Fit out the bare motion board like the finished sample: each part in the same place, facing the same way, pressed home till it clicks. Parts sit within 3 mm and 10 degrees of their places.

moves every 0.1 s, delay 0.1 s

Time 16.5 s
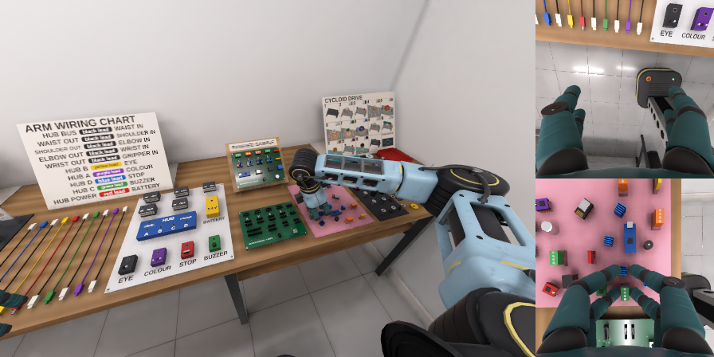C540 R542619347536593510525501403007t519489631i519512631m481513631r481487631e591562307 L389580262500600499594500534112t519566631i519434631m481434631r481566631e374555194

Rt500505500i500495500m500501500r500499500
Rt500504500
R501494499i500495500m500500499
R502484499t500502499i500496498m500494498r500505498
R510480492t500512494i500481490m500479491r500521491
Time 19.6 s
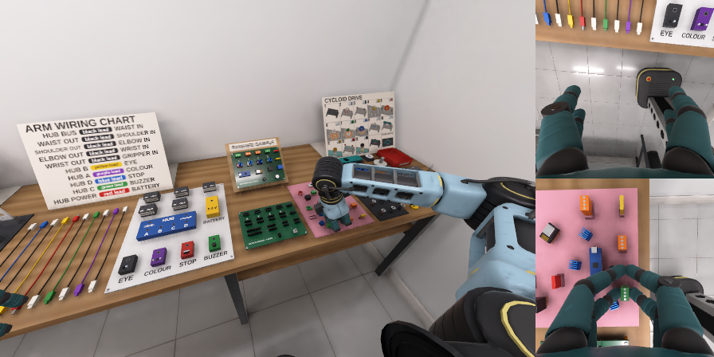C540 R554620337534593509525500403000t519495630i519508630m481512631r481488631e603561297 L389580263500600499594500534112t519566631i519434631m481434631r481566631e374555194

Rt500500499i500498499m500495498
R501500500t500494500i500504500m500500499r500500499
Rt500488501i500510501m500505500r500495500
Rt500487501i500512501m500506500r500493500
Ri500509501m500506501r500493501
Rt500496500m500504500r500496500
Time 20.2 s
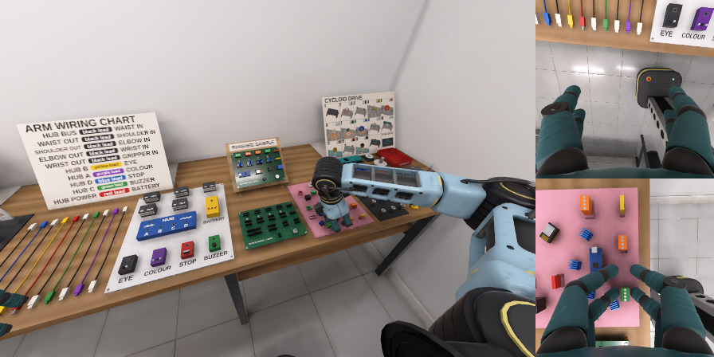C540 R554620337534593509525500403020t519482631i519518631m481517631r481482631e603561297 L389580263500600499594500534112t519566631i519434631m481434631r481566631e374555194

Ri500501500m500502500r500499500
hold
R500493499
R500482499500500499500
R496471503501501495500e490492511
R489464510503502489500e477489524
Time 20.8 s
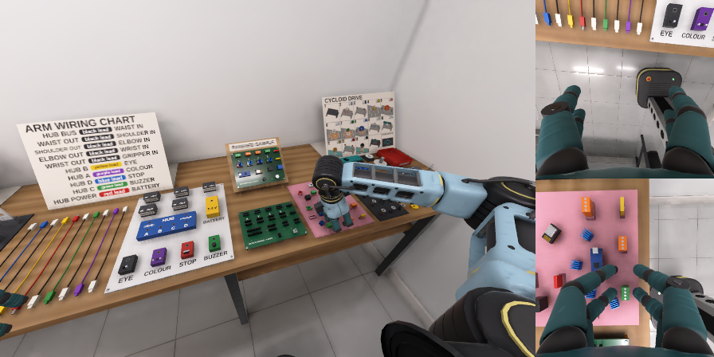C540 R554615337536593510525500403022t519481631i519519631m481519631r481481631e602560297 L389580263500600499594500534112t519566631i519434631m481434631r481566631e374555194

R480468521505503482500e458484536 Le501500501
R471478532506504478500e441482544
R466489539506504476500e428479544
R464497542506504477500e422481538
R470506535506503480500e431486527
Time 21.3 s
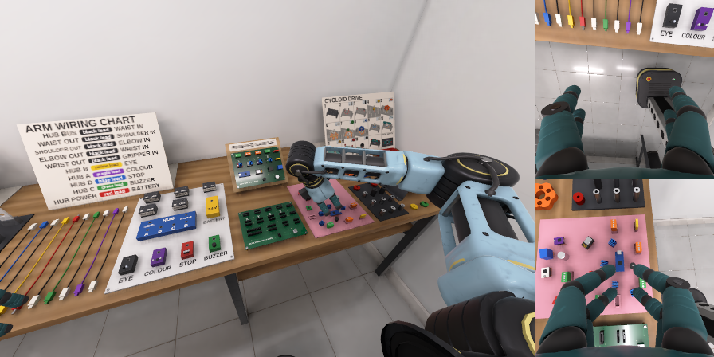C540 R544607349560579511520499402022t519481631i519519631m481519631r481481631e581553313 L389580263500600499594500534112t519566631i519434631m481434631r481566631e374555194

R480516523505502486500e447493517
R491519511504501491500e466496509
R497514504e483499504
R500507501
hold
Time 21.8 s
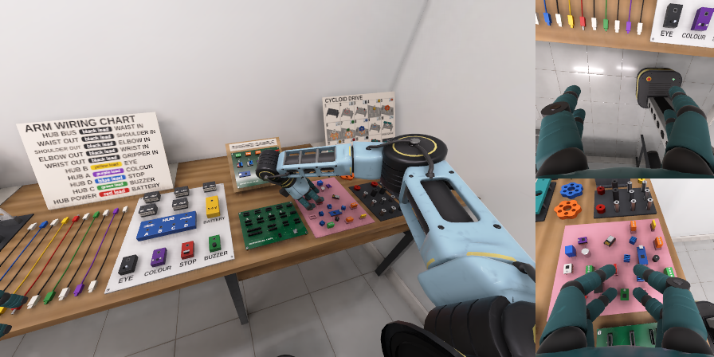C540 R539612355571569513517500402022t519481631i519519631m481519631r481481631e567551318 L390580262500600500594500534112t519566631i519434631m481434631r481566631e374555194

hold
hold
hold
R501506499500501501500
R501511499500502501500e495500501
R501516499e494500501
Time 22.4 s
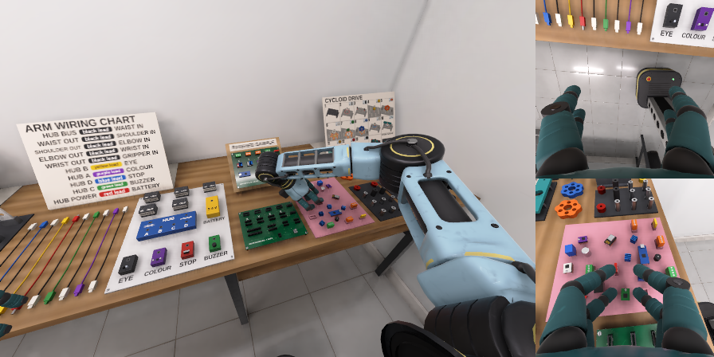C540 R539614355570570513517501401022t519481631i519519631m481519631r481481631e567552318 L389580262500600499594500534112t519566631i519434631m481434631r481566631e374555194

R501516499e491500502
R501514499500501500500
R501511499
hold
hold
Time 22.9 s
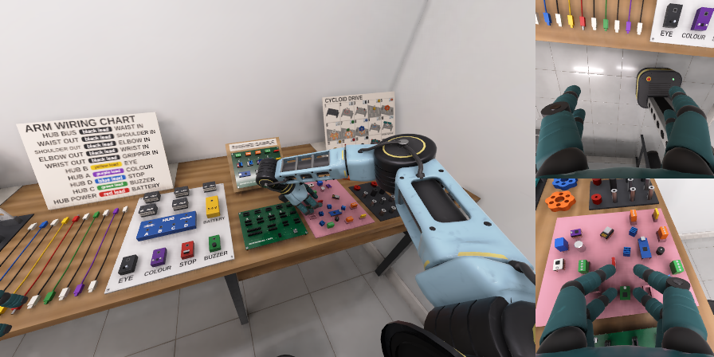C540 R539619355571570512516501401022t519481631i519519631m481519631r481481631e564552318 L389580262500600499594500534112t519566631i519434631m481434631r481566631e374555194

hold
R501501500t500505500i500495500m500495500r500504500
R501502500
Rt500505500i500495500r500504500
Rt500505500i500495500m500495500r500504500
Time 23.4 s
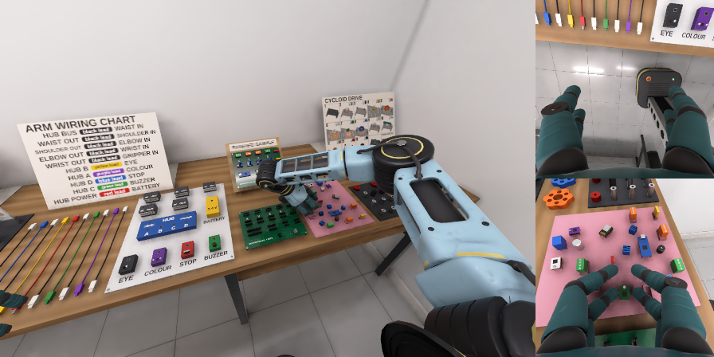C540 R539619356571570511516500401012t519486631i519514631m481518631r481485631e564552319 L389580263500600500594500534112t519566631i519434631m481434631r481566631e374555194

Rt500505500i500495500m500494500r500504500
Rt500505500i500495500r500504500
Rt500505500i500495500m500493499r500504500
Rt500505500i500495500m500492499r500504500
Rt500505500i500495500m500497499r500499500
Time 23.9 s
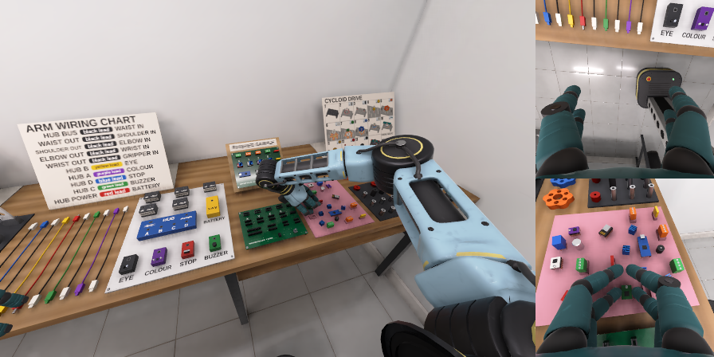C540 R539619356571570511516500401000t519493631i519508631m481518632r481488631e564552319 L389580263500600500594500534112t519566631i519434631m481434631r481566631e374555195

Rt500502499i500497499m500493498r500504499
Rt500504497i500493496m500488495r500509496
R501502501t500501498i500496497m500491497r500505498
R501500501i500497498r500504498
R501497501
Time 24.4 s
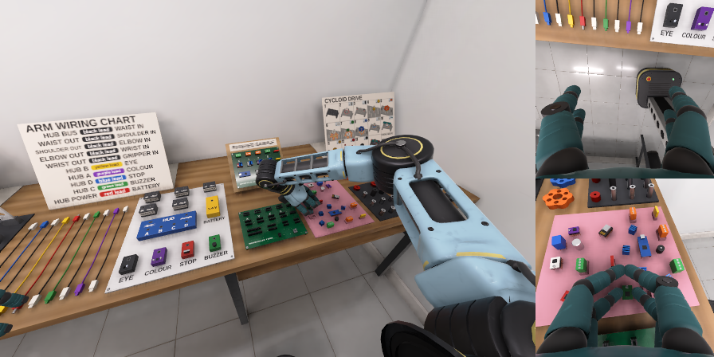C540 R539619356571570511516500401000t519493630i519506630m481517632r481489631e564552319 L389580263500600500594500534112t519566631i519434631m481434631r481566631e374555194

R501493501
R502488500501499500500
R502481498500491501500
R501475498500480501500
R500473499499468502500
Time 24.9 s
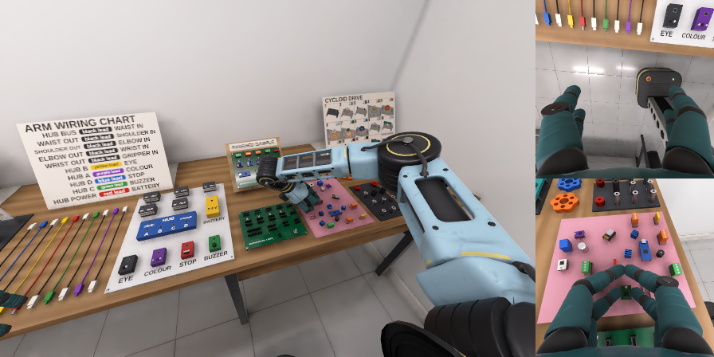C540 R539614355569570518524501403000t519493630i519506630m481516631r481488631e568549317 L390580262500600499594500534112t519566631i519434631m481434631r481566631e374555194

R499475499499459502500
R495480498498454502500
R491485497498452502500
R486490496498451502500
R484495495498450502500e542497477
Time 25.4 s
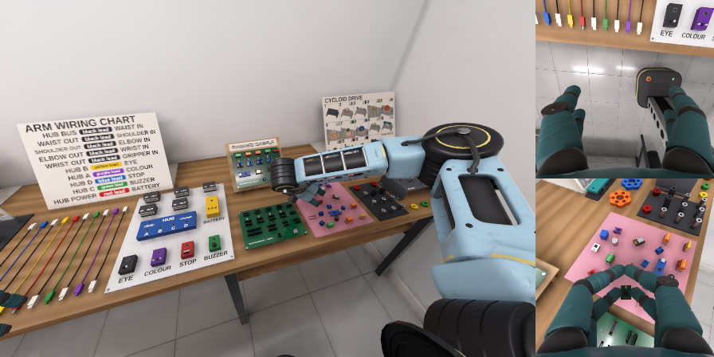C540 R535606356541573555580500440000t519493630i519506630m481516631r481488631e583544311 L389580262500600499594500534112t519566631i519434631m481434631r481566631e374555194

R483497494497450502500
R483498494497449502500
R483498494497449501500
R483498494497449501500
R484499494497449500500
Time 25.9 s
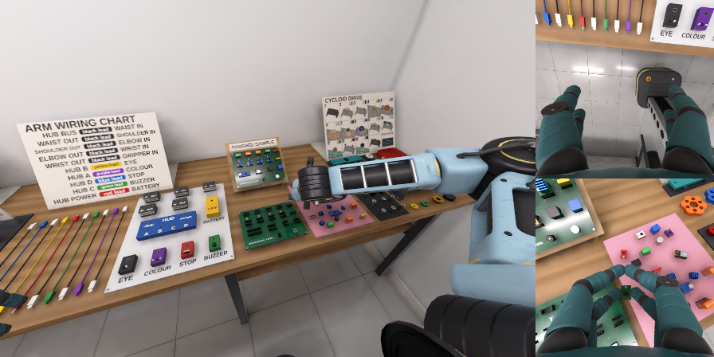C540 R527606354497577564600500505000t519493630i519506630m481516631r481488631e599547300 L389580263500600499594500534112t519566631i519434631m481434631r481566631e374555194

R484499494497449500500
R484499494498449500500
R484500494498449500500
R484500494498449500500
R483500494498449500500
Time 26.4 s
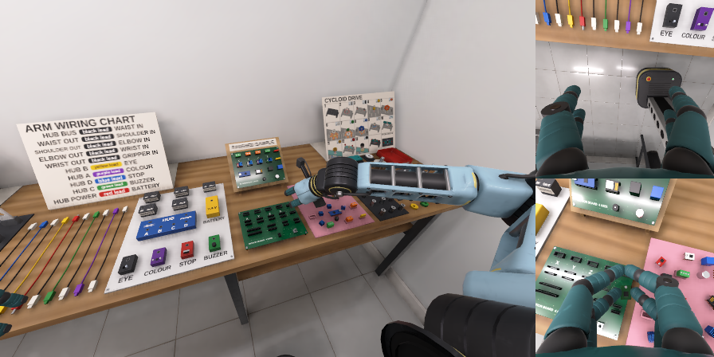C540 R519606351459580544572499569000t519493630i519507630m481516631r481488631e608553290 L389580263500600499594500534112t519566631i519434631m481434631r481566631e374555194

R482500494498449500500
R482500494498450499500
R481501493498450499500
R482504492499451498500
R485509493499452499500
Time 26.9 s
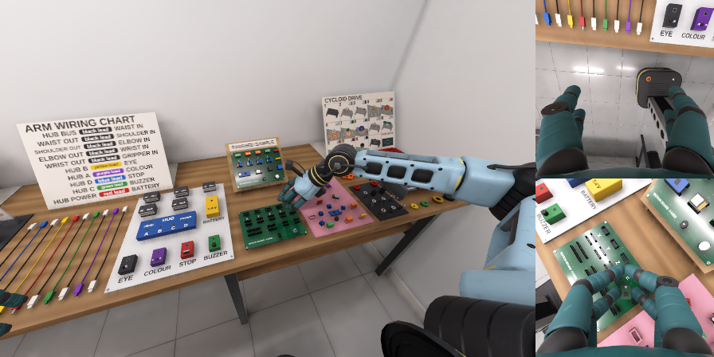C540 R512607348444582511519500598000t519493630i519507630m481516631r481488631e603551296 L389580263500600499594500534112t519566631i519434631m481434631r481566631e374555194

R490515494500456499500
R494519496500466499500
R498519497500477500500e483503515
R499514498e489500509
hold
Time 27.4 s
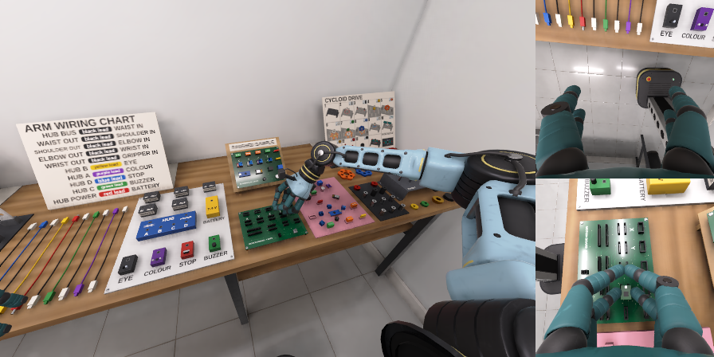C540 R510614346446583485475501597000t519493630i519506630m481516631r481488631e595552304 L389580262500600499594500534112t519566631i519434631m481434631r481566631e374555194

hold
R501500499
hold
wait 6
R500501499
R500502498
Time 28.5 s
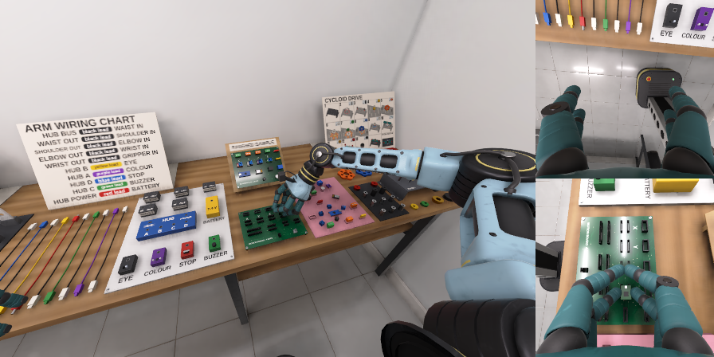C540 R510615346446583485474501596000t519493630i519506630m481516631r481488631e595551304 L389580262500600499594500534112t519566631i519434631m481434631r481566631e374555194

R500503498
R500503498
R500503498500501500500
R499503498500501501500
R501502499498500507500
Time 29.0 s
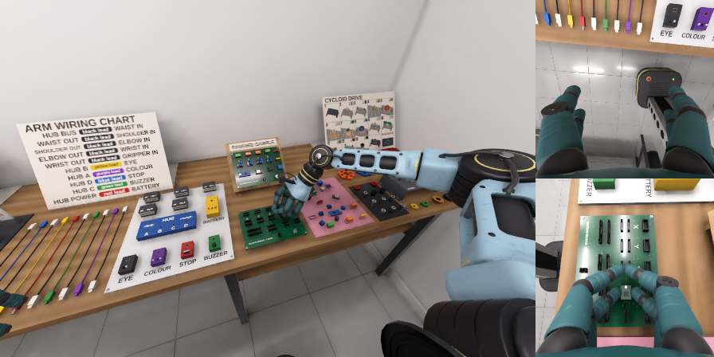C540 R509616345445582485474501597000t519493630i519506630m481516631r481488631e595552304 L389580262500600499594500534112t519566631i519434631m481434631r481566631e374555194

R503502500496500514500
R505502501495500516500
R505503501496500515500
R504502500497500510500
hold
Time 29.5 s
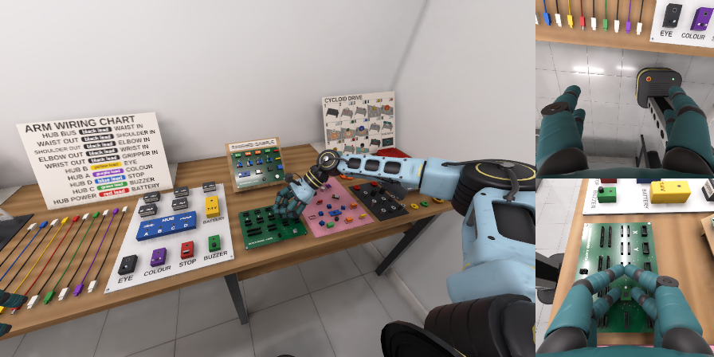C540 R510617346432570481474501596000t519493630i519506630m481516631r481488631e597556302 L389580262500600499594500534112t519566631i519434631m481434631r481566631e374555194

hold
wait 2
R501500499m500494498
Rt500498500i500501500m500496499r500503499
Rt500493501i500507501m500500499r500498500
Rt500489501i500511501m500502500r500494500
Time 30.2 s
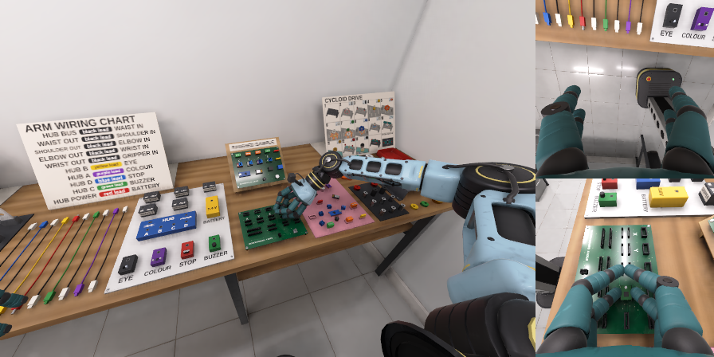C540 R511617346431570480474501596004t519489631i519509631m481516631r481487631e598557302 L389580263500600499594500534112t519566631i519434631m481434631r481566631e374555194

Ri500510501m500502500r500494500
Ri500507500m500502500r500495500
hold
Rr500499500
hold
R500499500
R500497501
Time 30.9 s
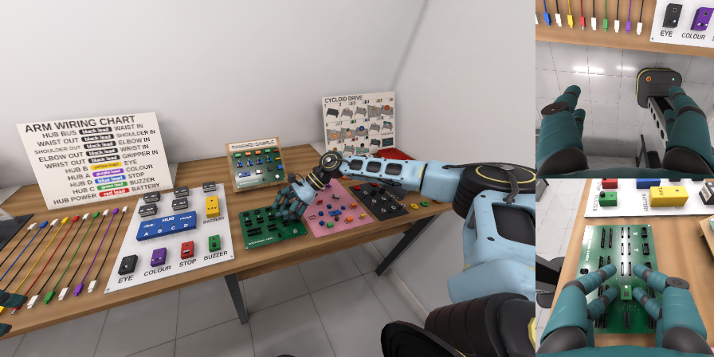C540 R511617346431570480474501596020t519482631i519518631m481519631r481481631e598557302 L389580262500600499594500534112t519566631i519434631m481434631r481566631e374555194

R500494501
R500489500
R500481500
R500476499
R500480499
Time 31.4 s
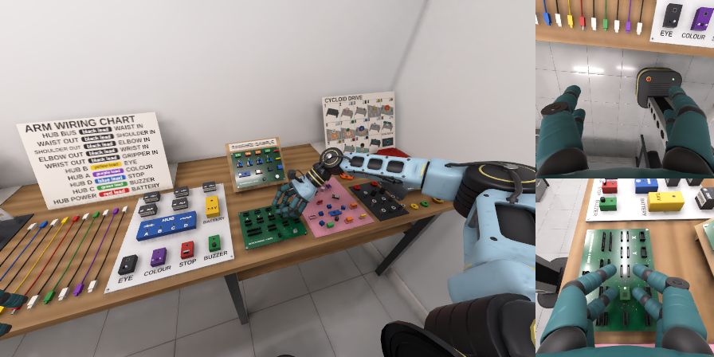C540 R510612346431570481474501597020t519482631i519518631m481519631r481481631e598556301 L389580262500600499594500534112t519566631i519434631m481434631r481566631e374555194

hold
hold
hold
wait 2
Rt500493502i500507502m500507502r500493502
Rt500478504i500522504m500522504r500478504
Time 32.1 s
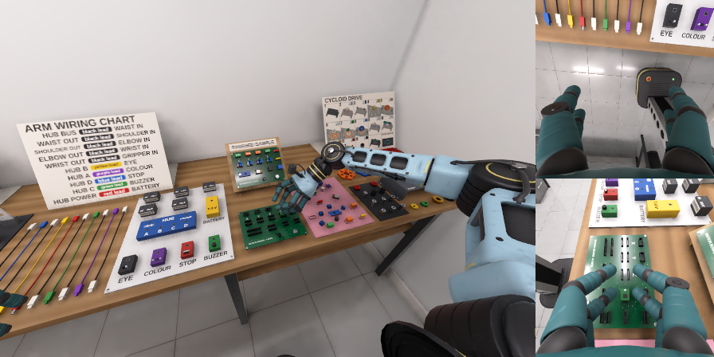C540 R510609346431570480474501596020t519482631i519518631m481519631r481481631e599555301 L389580262500600499594500534112t519566631i519434631m481434631r481566631e374555194

Rt500463502i500538502m500538502r500462502
Rt500461498i500541498m500541498r500459498
Rt500471496i500531496r500469496
Rm500517496
hold
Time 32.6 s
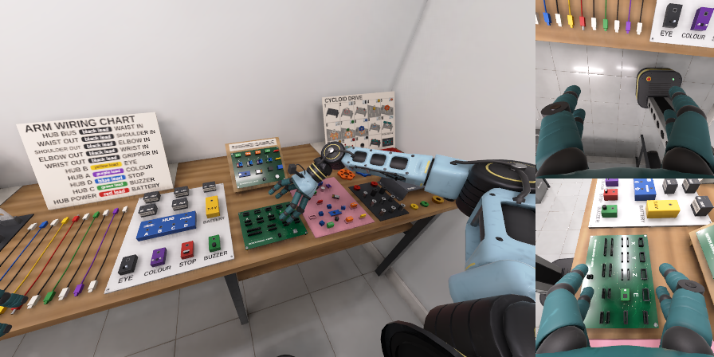C540 R510609346431570480474501596111t519435632i519563632m481563632r481437632e599555301 L389580262500600499594500534112t519566631i519434631m481434631r481566631e374555194

hold
R505493504500503499500t500506500i500494500m500495500r500506500
R511488510501508497500t500512500i500488500m500488500r500512500
R519487521501516494500i500488500r500512500
R526490529502523491500t500510500i500489500m500489500r500511500
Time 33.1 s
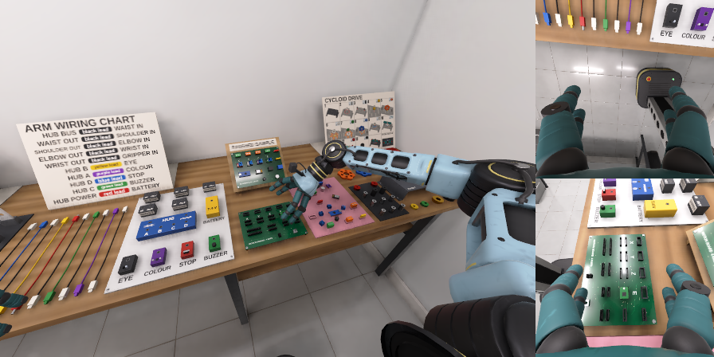C540 R513607349432572486481501598095t519444632i519556631m481556632r481444632e600554300 L389580262500600499594500534112t519566631i519434631m481434631r481566631e374555194

R530494534501528488500t500511500i500489500m500490500r500511500
R532496536501531487500t500511498i500489496m500489498r500511497e506492493
R531497536499534486500t500510493i500489492m500489494r500511493e502490497
R531498536498535485500t500513485i500486485m500488487r500513486e499487499
R530499536497536485500t500515483i500485484m500484483r500516483
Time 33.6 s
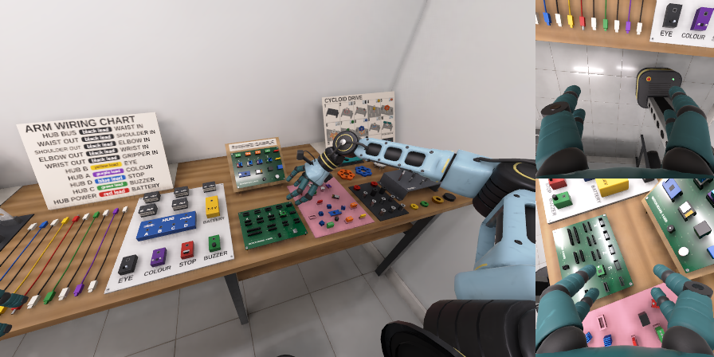C540 R524606362443582509518502598067t519458628i519542627m481543629r481458628e602551297 L389580263500600499594500534112t519566631i519434631m481434631r481566631e374555194

R530500536496536485500t500513486i500487486m500487485r500513485
R531501537494537486500t500510490i500490490m500489488r500510489
R532502537493537487500t500509495i500492494m500492493r500508494
R533503538492536487500t500507498i500492497m500492496r500508497
R534504539491535488500t500503499i500498498m500498498r500503498
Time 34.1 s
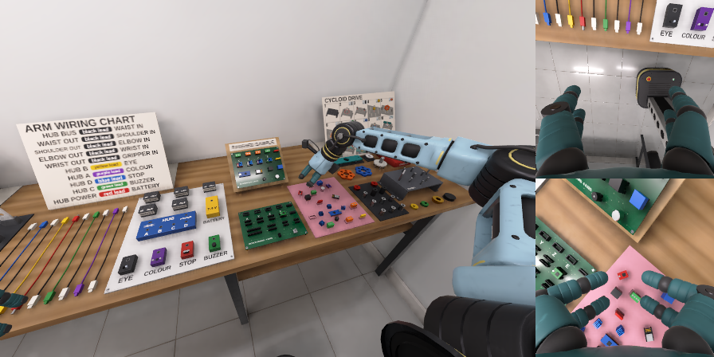C540 R537606377468592523563502578031t519477610i519525610m481525611r481475610e596547302 L389580263500600499594500534112t519566631i519434631m481434631r481566631e374555194

R535505539491533490500t500502500i500496499m500498499r500503499
R534508538491530491500t500502499i500497499m500497499r500503499
R526515527493523493500t500504498i500494497m500493497r500506497
R516521516495516495500t500502499i500498499m500497499r500502499
R507518506498510497500t500500501i500500501m500499500r500500501
